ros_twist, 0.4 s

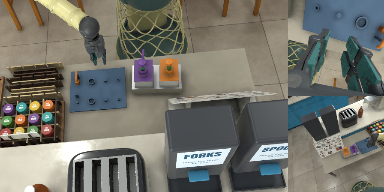R 585 -359 954, 1 1 -100, -15 -99 -2, 32. Camera 1510 -271 2289, -45 5 -89, 21 98 -5

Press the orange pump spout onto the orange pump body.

twist: {linear: {x: 0.032, y: -0.212, z: -0.075}, angular: {x: 0.00, y: 0.00, z: 0.06}}
gripper: {position: 0.032}
